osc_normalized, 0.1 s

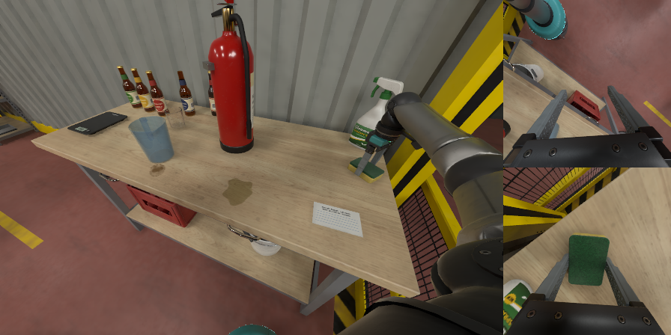R 349 -579 21, 0 0 -100, -11 99 0, 64. L 419 350 240, 0 0 -100, 0 100 0, 80. Camera 88 -32 425, 69 -28 -67, -38 -93 0

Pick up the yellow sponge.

[0.000, 0.000, 0.000, 0.000, 0.000, 0.000, -0.51, 0.000, 0.000, 0.000, 0.000, 0.000, 0.000, -1.00]
